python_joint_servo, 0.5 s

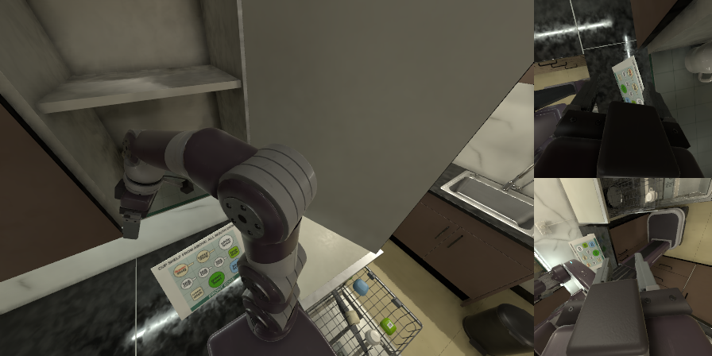R joints 59 37 14 91 -157 -79 109, 289 -395 1270, 1 70 -72, -1 -72 -70, 42. L joints 116 0 -10 113 158 -58 -129, -160 487 1506, -43 16 -89, 36 93 -1, 78. Torso joints 993. Base. Head 60 40. Camera -17 86 1879, 38 66 -65, 87 -50 0
right.servo_j([1.025, 0.638, 0.245, 1.592, -2.748, -1.375, 1.908])
right.gripper.move(0.042)
left.servo_j([2.026, 0.008, -0.167, 1.969, 2.755, -1.005, -2.245])
left.gripper.move(0.078)
torso.move(0.993)
base.move(0.000, 0.000, 0.000)
head.move(1.048, 0.699)

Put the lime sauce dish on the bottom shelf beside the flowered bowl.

right.servo_j([1.023, 0.633, 0.247, 1.597, -2.747, -1.372, 1.908])
left.servo_j([2.024, 0.012, -0.166, 1.965, 2.754, -1.005, -2.242])
base.move(-0.002, -0.114, 0.000)
head.move(1.046, 0.698)
